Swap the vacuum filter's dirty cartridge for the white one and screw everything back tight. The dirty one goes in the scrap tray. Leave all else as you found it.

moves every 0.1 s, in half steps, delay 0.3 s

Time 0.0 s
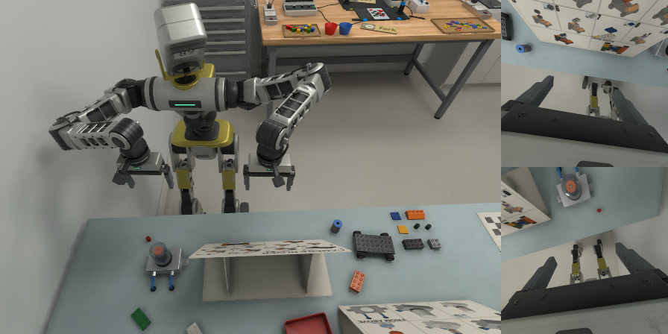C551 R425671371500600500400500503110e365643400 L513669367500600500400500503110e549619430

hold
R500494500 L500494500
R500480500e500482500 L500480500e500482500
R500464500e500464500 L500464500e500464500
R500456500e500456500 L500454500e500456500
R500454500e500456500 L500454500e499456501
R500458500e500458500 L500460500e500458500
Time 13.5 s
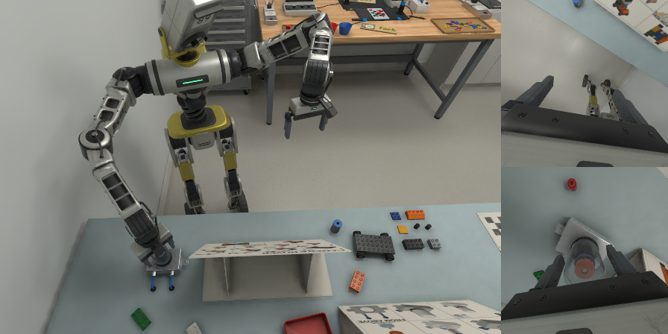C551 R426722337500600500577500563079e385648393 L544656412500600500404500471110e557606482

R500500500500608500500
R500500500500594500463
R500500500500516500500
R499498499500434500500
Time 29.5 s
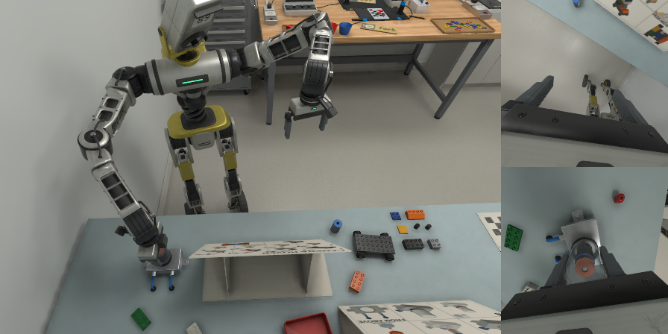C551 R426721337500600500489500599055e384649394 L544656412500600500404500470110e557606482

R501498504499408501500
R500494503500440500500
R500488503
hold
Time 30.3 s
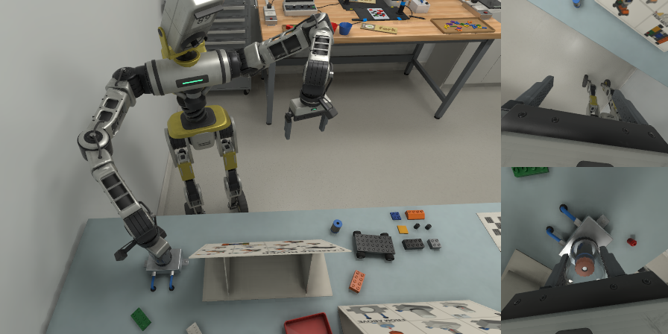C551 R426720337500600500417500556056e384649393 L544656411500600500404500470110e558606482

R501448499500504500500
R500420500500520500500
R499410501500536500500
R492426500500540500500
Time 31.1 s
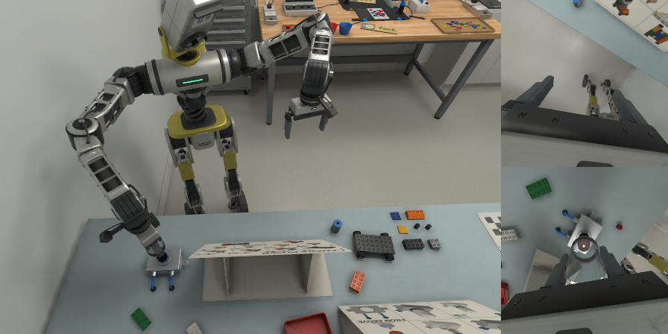C551 R425699337500600499433500575056e381639394 L544656412500600500404500470110e557606482

R414554481500578503500e470518506
R417562481499582501500
R420562481497584500500
R424566486499584499500
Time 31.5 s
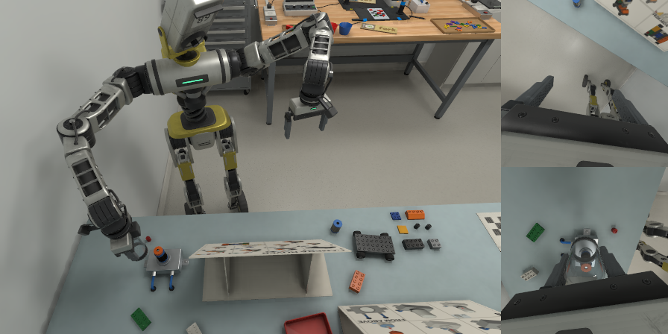C551 R409703334499600500475499597056e374639395 L544656412500600500404500470110e558606482

R437568490499580499500
R462568494499568499500
R486564497500552500500
R499548499499530501500
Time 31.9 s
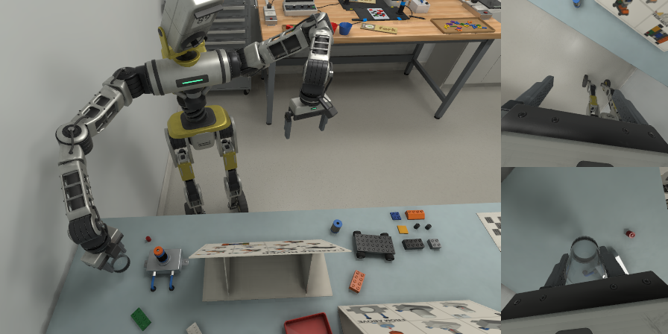C551 R392718330500600500539500592056e369646396 L544656412500600500404500470110e557606482

R503528500
R501512501
hold
R500500500
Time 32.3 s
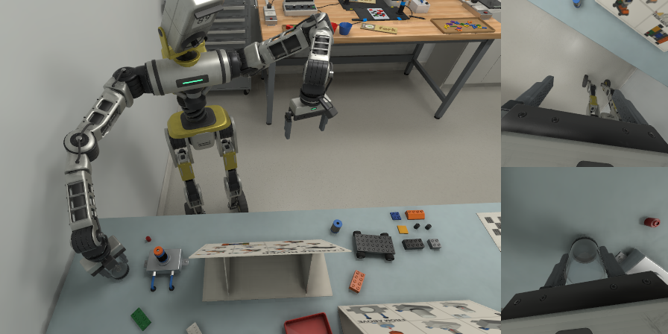C551 R389730330499600500567501575056e371653396 L544656412500600500404500470110e557606482

hold
R501500499501500499521
hold
R500500500500500500500
hold
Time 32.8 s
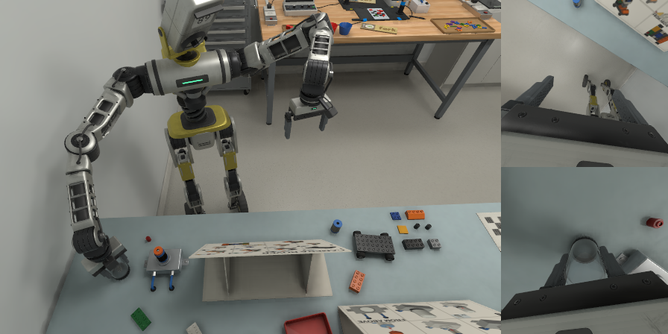C551 R389731330499600499566501575056e371654396 L544656412500600500404500470110e557606482

R499496501500502500500
R500482500500512500500
R500462500500528500500
R501444501500558500500
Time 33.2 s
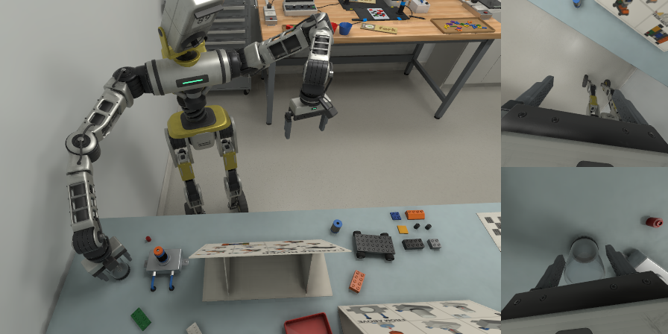C551 R389731330500600500566500575077e371654396 L544656412500600500404500470110e557606482

R503432500500586500500
R503432500500594500500
R508436500500594500500
R531450504500596500500e507464499
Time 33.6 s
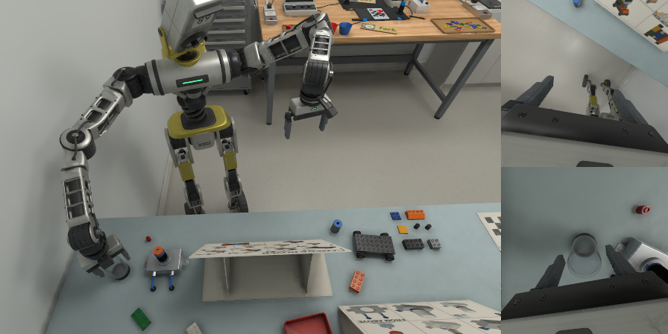C551 R389723330500600500583500556077e368650397 L544656412500600500404500470110e557606482

R556464508501600499500
R567476511501602499500
R573484514500604500466
R573484517500606500500
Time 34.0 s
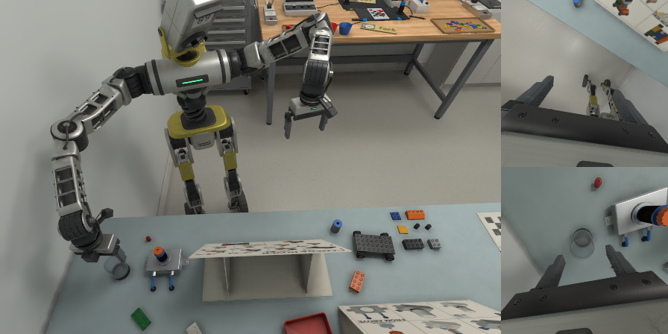C551 R392710330500600500599500487077e367642397 L544656412500600500404500470110e557606482

R574484519500606500500
R574484516500606500500
R572486513501604499500
R559502511501592499500e541488497
